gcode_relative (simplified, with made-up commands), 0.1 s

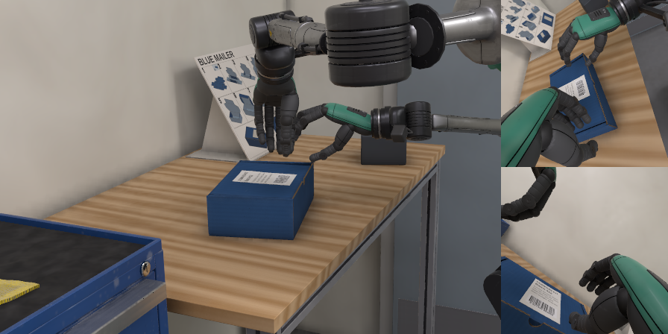R 514 114 137, 65 39 -66, 57 33 75, 40, tips 15 19 124, 21 74 125, 4 74 125, -12 75 122, -28 77 109. L 425 275 180, -9 11 -99, -64 76 14, 26, tips 15 -26 124, 21 -67 125, 4 -67 125, -13 -68 122, -28 -70 109. Base. Camera -386 1209 484, 67 -69 -26, -73 -69 -3

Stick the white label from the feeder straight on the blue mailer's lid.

T1 G91 G1 X16.2 Y12.5 Z0.0 A-0.6 B1.1 C0.0 S40.2
